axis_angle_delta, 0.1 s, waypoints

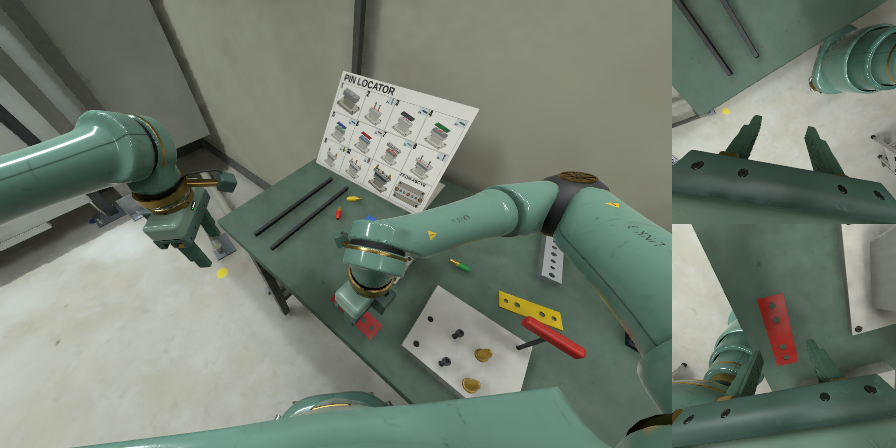R 302 -75 51, 0 0 -100, 63 -78 0, 60. L 414 214 143, -1 -2 -100, -100 -1 1, 61. Base. Camera 149 -7 502, 63 -6 -77, -9 -100 0

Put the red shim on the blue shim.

right position: 0.5 0.9 -2.3; rotation: 0.47 -0.10 0.88 0.2
left position: 0.1 -0.1 0.0; rotation: 0.34 0.61 0.72 0.1
base: 0.0 0.0 0.0
